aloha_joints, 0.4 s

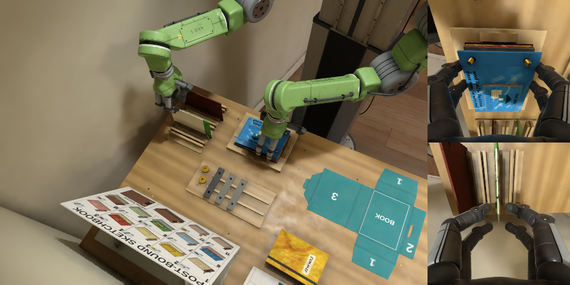R joints 14 -21 76 47 135 127 109, 473 -294 151, 0 0 -100, 98 21 0, 20, tips 19 -18 146, 18 18 147, -18 18 146, -18 -18 147. L joints -36 -17 26 92 139 122 7, 341 1 46, 2 -3 -100, 98 22 1, 102, tips 18 60 147, 18 -58 147, -18 -59 147, -18 60 147. Torso joints 841. Base. Camera 780 252 1014, -28 -36 -89, -66 75 -9
[-0.632, -0.302, 0.453, 1.599, 2.423, 2.130, 0.117, 0.81, 0.018, 0.060, 0.147, 0.018, -0.058, 0.147, -0.018, -0.059, 0.147, -0.018, 0.060, 0.147, 0.243, -0.371, 1.333, 0.815, 2.355, 2.222, 1.896, 0.16, 0.019, -0.018, 0.146, 0.018, 0.018, 0.147, -0.018, 0.018, 0.146, -0.018, -0.018, 0.147, 0.841, 0.000, 0.000, 0.000]

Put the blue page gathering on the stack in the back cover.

[-0.633, -0.299, 0.444, 1.596, 2.437, 2.111, 0.129, 0.80, 0.018, 0.061, 0.147, 0.018, -0.059, 0.147, -0.018, -0.060, 0.147, -0.018, 0.061, 0.147, 0.243, -0.372, 1.334, 0.816, 2.355, 2.223, 1.895, 0.15, 0.019, -0.018, 0.146, 0.018, 0.018, 0.146, -0.018, 0.018, 0.146, -0.018, -0.018, 0.147, 0.841, 0.000, 0.000, 0.000]
